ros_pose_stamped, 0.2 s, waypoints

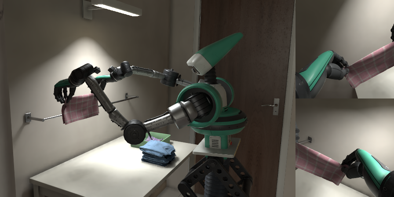R 601 178 1216, 36 19 -92, 93 -6 35, 0, tips 15 44 122, 21 54 125, 4 53 124, -12 48 119, -27 51 109. L 614 383 1214, 32 -21 -92, -94 5 -34, 0, tips 17 -41 124, 23 -54 125, 3 -47 124, -12 -46 120, -27 -52 109. Base. Camera -242 1321 1414, 42 -90 -15, -91 -42 1
right_pose: {position: {x: 0.6013, y: 0.1781, z: 1.2160}, orientation: {x: 0.699, y: 0.685, z: 0.196, w: 0.060}}
right_gripper: {position: 0.0000}
right_thumb: {thumb_x: 0.0145, thumb_y: 0.0438, thumb_z: 0.1223}
right_index: {index_x: 0.0215, index_y: 0.0536, index_z: 0.1249}
right_middle: {middle_x: 0.0040, middle_y: 0.0527, middle_z: 0.1240}
right_ring: {ring_x: -0.0122, ring_y: 0.0475, ring_z: 0.1192}
right_little: {little_x: -0.0274, little_y: 0.0508, little_z: 0.1086}
left_pose: {position: {x: 0.6139, y: 0.3825, z: 1.2141}, orientation: {x: -0.661, y: 0.724, z: -0.191, w: 0.049}}
left_gripper: {position: 0.0000}
left_thumb: {thumb_x: 0.0172, thumb_y: -0.0414, thumb_z: 0.1237}
left_index: {index_x: 0.0233, index_y: -0.0535, index_z: 0.1255}
left_middle: {middle_x: 0.0033, middle_y: -0.0474, middle_z: 0.1240}
left_ring: {ring_x: -0.0120, ring_y: -0.0456, ring_z: 0.1200}
left_little: {little_x: -0.0269, little_y: -0.0521, little_z: 0.1089}
base: {forward: 0.0000, left: 0.0000, turn_left: 0.000}

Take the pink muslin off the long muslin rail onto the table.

right_pose: {position: {x: 0.5630, y: 0.1586, z: 1.1676}, orientation: {x: 0.705, y: 0.684, z: 0.174, w: 0.067}}
right_thumb: {thumb_x: 0.0205, thumb_y: 0.0759, thumb_z: 0.1043}
right_index: {index_x: 0.0194, index_y: 0.0341, index_z: 0.1156}
right_middle: {middle_x: 0.0049, middle_y: 0.0437, middle_z: 0.1200}
right_ring: {ring_x: -0.0121, ring_y: 0.0474, ring_z: 0.1191}
right_little: {little_x: -0.0275, little_y: 0.0516, little_z: 0.1086}
left_pose: {position: {x: 0.5752, y: 0.3629, z: 1.1664}, orientation: {x: -0.665, y: 0.725, z: -0.168, w: 0.054}}
left_thumb: {thumb_x: 0.0206, thumb_y: -0.0760, thumb_z: 0.1038}
left_index: {index_x: 0.0190, index_y: -0.0327, index_z: 0.1155}
left_middle: {middle_x: 0.0047, middle_y: -0.0400, middle_z: 0.1200}
left_ring: {ring_x: -0.0120, ring_y: -0.0445, ring_z: 0.1192}
left_little: {little_x: -0.0270, little_y: -0.0510, little_z: 0.1082}
base: {forward: 0.0000, left: -0.0005, turn_left: 0.000}
